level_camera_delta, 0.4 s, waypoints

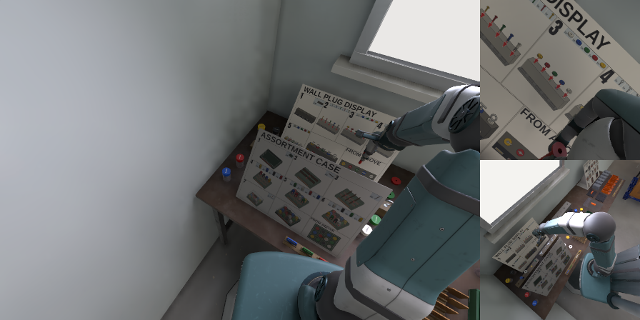R 448 620 456, -8 99 -9, 55 12 83, 0, tips 16 36 124, 16 55 125, 6 45 65. Base. Camera 789, 0 82 58, 100 0 0

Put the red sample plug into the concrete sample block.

R635503434506532496500t500504499i500495498m500500500 B500500500
